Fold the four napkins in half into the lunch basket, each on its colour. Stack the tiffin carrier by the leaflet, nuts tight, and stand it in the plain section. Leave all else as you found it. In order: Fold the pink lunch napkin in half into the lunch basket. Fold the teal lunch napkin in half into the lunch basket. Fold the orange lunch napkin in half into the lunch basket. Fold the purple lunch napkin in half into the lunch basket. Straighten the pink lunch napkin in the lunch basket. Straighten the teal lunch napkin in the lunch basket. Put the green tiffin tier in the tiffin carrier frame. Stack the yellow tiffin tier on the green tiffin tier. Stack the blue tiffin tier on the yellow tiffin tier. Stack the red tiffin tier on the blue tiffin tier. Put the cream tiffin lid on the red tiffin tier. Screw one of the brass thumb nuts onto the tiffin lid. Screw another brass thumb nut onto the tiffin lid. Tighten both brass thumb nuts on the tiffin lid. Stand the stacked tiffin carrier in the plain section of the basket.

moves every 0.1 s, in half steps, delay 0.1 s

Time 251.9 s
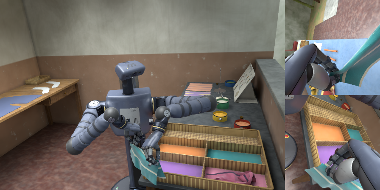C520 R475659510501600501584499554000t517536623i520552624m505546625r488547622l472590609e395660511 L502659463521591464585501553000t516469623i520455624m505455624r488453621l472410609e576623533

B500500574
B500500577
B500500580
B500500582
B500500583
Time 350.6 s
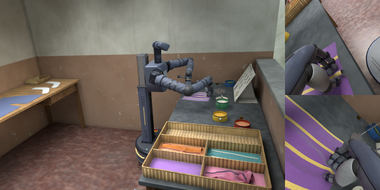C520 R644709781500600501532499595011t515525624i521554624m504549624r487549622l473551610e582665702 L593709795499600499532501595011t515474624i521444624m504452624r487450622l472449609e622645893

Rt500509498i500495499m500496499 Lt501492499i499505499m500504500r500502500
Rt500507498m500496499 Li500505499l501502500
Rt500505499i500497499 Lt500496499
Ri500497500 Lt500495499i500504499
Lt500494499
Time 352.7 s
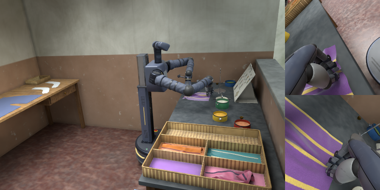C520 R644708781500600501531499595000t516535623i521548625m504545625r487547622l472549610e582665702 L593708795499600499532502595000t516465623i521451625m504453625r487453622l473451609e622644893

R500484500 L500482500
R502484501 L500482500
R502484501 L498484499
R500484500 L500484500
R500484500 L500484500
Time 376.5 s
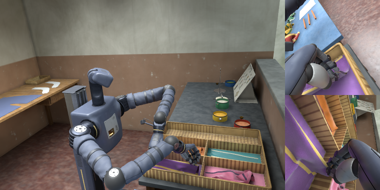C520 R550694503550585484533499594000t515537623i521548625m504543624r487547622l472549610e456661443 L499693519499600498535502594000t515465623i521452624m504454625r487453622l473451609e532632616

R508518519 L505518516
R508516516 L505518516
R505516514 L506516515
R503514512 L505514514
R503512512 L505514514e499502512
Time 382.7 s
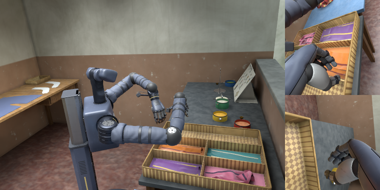C520 R557670606549585518468499595021t515529625i521565626m504565625r487565622l472567610e523650500 L507669587500600498470502595020t515471624i521436625m504436625r487435622l473433609e470622681

B500500540
R501500496 L500498497 B500500529
B500500517
R501500496 L501500496 B502500506
B511500500
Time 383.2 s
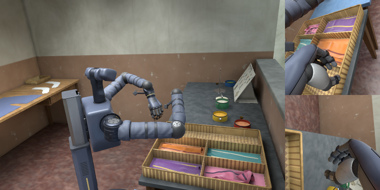C520 R551670622547585523457499590021t515529625i521565626m504565625r487565622l472567610e530650515 L504669597500600498459502591020t515471624i521436625m504436625r487435622l473433609e454622688

B526500498
B540500499
B550500499
R506504502 B555500499
B555500499
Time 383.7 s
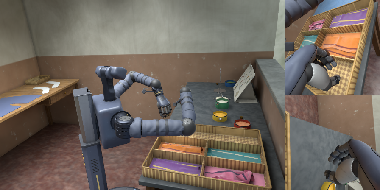C520 R569670628547585523458499591021t515529625i521565626m504565625r487565622l472567610e545650520 L522669603500600498459502591020t515471624i521436625m504436625r487435622l473433609e469622693

B548500499
B536500500
B521500500
B508500498
B500500492
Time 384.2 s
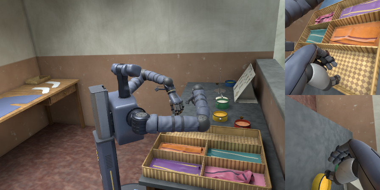C520 R588671635547585523458499591021t515529625i521565626m504565625r487565622l472567610e566650528 L541670610500600498460502592020t515471624i521436625m504436625r487435622l473433609e490622701

B499500483
B500500473
B500500464
R504502498 B500500456
B500500448
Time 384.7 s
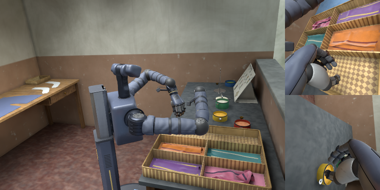C520 R592671622549585519466499594021t515529625i521565626m504565625r487565622l472567610e562650519 L542670601500600498468502595020t515471624i521436625m504436625r487435622l473433609e499622698

R498498496500502500500 L500498497 B500500441
B499500435
L500500497 B500500429
B500500425
R500498497 B500500421
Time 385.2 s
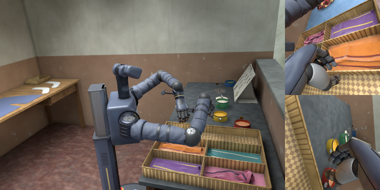C520 R598670586552585506490499600021t515529625i521565626m504565625r487565622l472567610e546650494 L545669578500600498492502600020t515471624i521436625m504436625r487435622l473433609e525622683

B500500419
B500500418
B500500418
B500500419
B500500421
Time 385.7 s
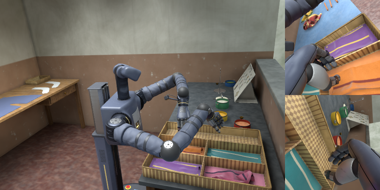C520 R593670540551585490520499598021t515529625i521565626m504565625r487565622l472567610e516650469 L541669548499600498522502598020t515471624i521436625m504436625r487435622l473433609e553622655

B500500425
B500500429
R500500503 B500500434
B500500441
B500500448
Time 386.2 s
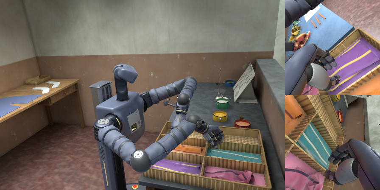C520 R578670503547585477546499589021t515529625i521565626m504565625r487565622l472567610e484650454 L530669525499600499547502588020t515471624i521436625m504436625r487435622l473433609e570622623

B500500456
B500500464
R500500503 L502500501 B500500473
B500500483
R502500504 L502500504 B500500492
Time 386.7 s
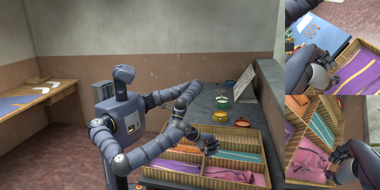C520 R567670485543585471558499582021t515529625i521565626m504565625r487565622l472567610e464650450 L521669514499600499559501581020t515471624i521436625m504436625r487435622l473433609e575622603

hold
hold
hold
R500500500500498500500
R500500500
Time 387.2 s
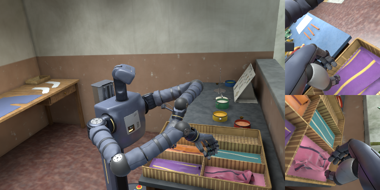C520 R566670485543585470558499581021t515529625i521565626m504565625r487565622l472567610e463650450 L521669513499600499559502580020t515471624i521436625m504436625r487435622l473433609e576622602

hold
hold
hold
R481494488504502505500t500494500i500506500m500506500r500506500l500507500 L532494517500502500500t500507500i500493500m500493500r500493500l500493500
R462486477507504508500t500486500i500514500m500514500r500514500l500513500 L562486534500506500500t500515500i500485500m500485500r500485500l500487500
R456482472508504509500t500486500i500514500r500512500l500513500 L575484539500508500500r500488500l500487500
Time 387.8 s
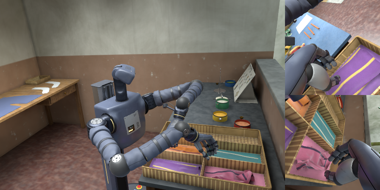C520 R563670483541587472559499581027t515526625i521568626m504568625r487568622l472570610e462650449 L526668516499600499560502580027t515474624i521432625m504432625r487432622l473430609e576623604

R456482472509504512500r500509500l500509499 L574484538500508500500r500491500l500491500
R457484470509504512500 L572486537500506500500r500497500e500512550
R458484473509504512500 L571486539500506500500
R456484475507504510500 L570484540501506498500
R456482475508504509500 L569484542501506498500
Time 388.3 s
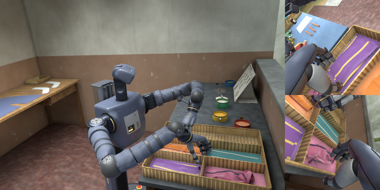C520 R551665476532592478562498579050t515514625i521579626m504579625r487580622l472582609e453648446 L545664526499600498565502576050t515486624i521421625m504421625r487420622l472418610e577628619

R456482472510504510500 L571484541502506501500
R456486469509504512500 L571482541502508501500e494504531
R456486469509504512500 L573484540501508498500
R462484474507504510500 L570486530
R491494496506498509500 L565498494496498495500
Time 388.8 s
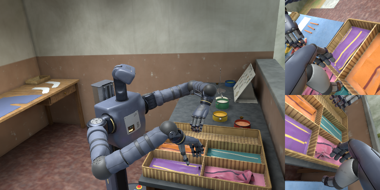C520 R539661468523596484565497576050t515514625i521579626m504579625r487580622l472582609e445647443 L565660537499600498570502571050t515486624i521421625m504421625r487420622l472418610e576631628

R523508520504492508500e534492508 L557510455494490491500
R538516533502488507500 L555516434494486488500e508492453
R538516533502486504500 L554516428494486485500e507490450
R535512536502486504500 L551514429491486486500e506494449
R534514538504488505500 L549516429491484486500e505500451
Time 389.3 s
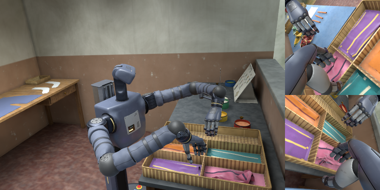C520 R545664474518598489558499582050t515514625i521579626m504579625r487580622l472582609e452645445 L581663524508599494563500578050t515486624i521421625m504421625r487420622l472418610e578631620

R538514536504488505500 L550516430492484487500e503500450
R539514535504488505500 L550516430491486486500e501500448
R539516535502488504500 L552516431491486486500e499502449
R539512535502488504500 L552514431491484486500
R536510535502486504500 L552514431491484486500
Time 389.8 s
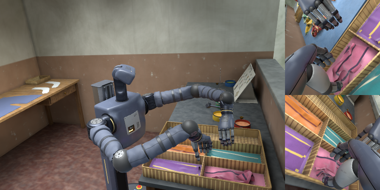C520 R555668484514599494548499588050t515514625i521579626m504579625r487580622l472582609e466646451 L595667506521597489552499585050t515486624i521421625m504421625r487420622l472418610e578631606

R536512535502486504500 L552514431491486486500
R536514535504488505500 L552514431490486487500
R535514536504488505500 L550514430490486487500e487504438
R535514536502488504500 L549516432491484486500
R533512532502488504500 L545514437492486487500
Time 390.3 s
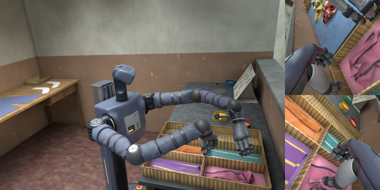C520 R565671494509600498537498593050t515514625i521579626m504579625r487580622l472582609e479646461 L610671487533593485540501592050t515486624i521421625m504421625r487420622l472418610e576633589

R520506520 L529510459494492491500
hold
hold
hold
L498500499
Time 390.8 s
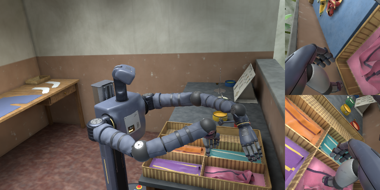C520 R568672498508600499533498594050t515514625i521580626m504579625r487580622l472582609e485646467 L615672480539591484535501594050t515486624i521421625m504421625r487420622l472418610e573635580

hold
R501502498
L500500497
R501500498
L498500499
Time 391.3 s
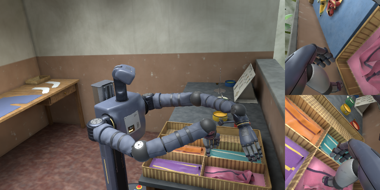C520 R569673497508600499533498594050t515514625i521580626m504579625r487580622l472582609e485646467 L615672480539591484535501594050t515486624i521421625m504421625r487420622l472418610e573635580

hold
hold
R492500501 L499504502496486505500t500498500r500505500l500505500
R486502499498500499500 L500512503493474510500t500487499i500506500m500503500
R484504498 L500516503493470510500t500496500i500503500r500503500l500501500
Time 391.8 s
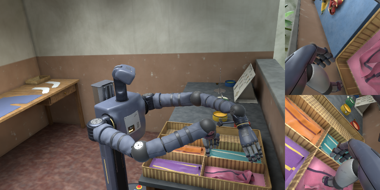C520 R568673497508600499533498594050t515514625i521580626m504579625r487580622l472582609e485646466 L615673480538591485529504596049t515485624i521421625m504421625r487423622l472420610e573635581

R483504500500500497500 L500514503493468510500t500490499i500506500m500504500r500501500l500502500
R483502500 L500512500492468511500t502477494i499513497m500508498e503486512
R484502498498498499500 L502512501492470511500t500496500i500503500m500502500
R484502498498500499500 L502512501493470510500t499509502i500497501
R481504498500500497500 L500516503494468511500
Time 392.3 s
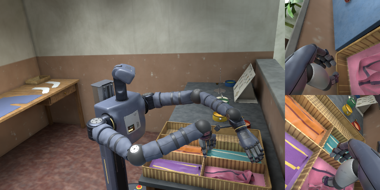C520 R564674497510599497533499595050t515514625i521579626m504579625r487580622l472582609e481647462 L615677481532594489500512599023t516467622i521431624m504428625r487425622l472423610e575633585

R482500497500500497500 L500514500493468512500
R484500498 L500512500492470511500t500503500i500499500
R484502501498500499500 L500512500493470510500
R484502501 L500514503493468510500e495486496
R484502498498500499500e482500487 L500514503493468510500e495486494
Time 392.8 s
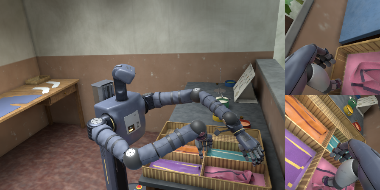C520 R559674496512599496533499594050t515514625i521580626m504579625r487580622l472582609e476649458 L615681481526596491470517594039t515480624i521426626m504426625r487425622l472423610e575631585

R482502497500500497500e481498486 L500514503492468511500
R483502500500500497500 L502514501493468512500
R483502500 L502516501494470511500
R484504501498500499500 L502516501493470510500
R486502499 L499514502492470511500
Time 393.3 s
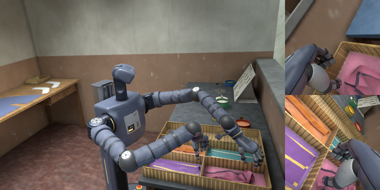C520 R555675496514599496533499594050t515514625i521579626m504579625r487580622l472582609e472650455 L615685482519598491442518580040t515480624i521426626m504426625r487425622l472423610e573629583

R484502498500500497500 L500514503492468511500
R484500498500500497500 L500514503493470510500
L500508500496482505500
R497500500 L500502500
hold
